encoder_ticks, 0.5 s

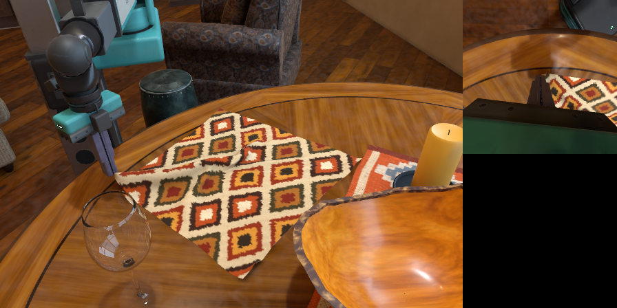R joints 95 93 135 1 -93 -46, -5 -652 59, 1 0 -100, 76 65 1, 2. Torso joints 529. Camera 171 -1328 580, 12 78 -62, 98 -19 -5
3129,3110,135,2054,985,1530,2,529

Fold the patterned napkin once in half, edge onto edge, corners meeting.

3144,3083,124,2049,1015,1554,3,529
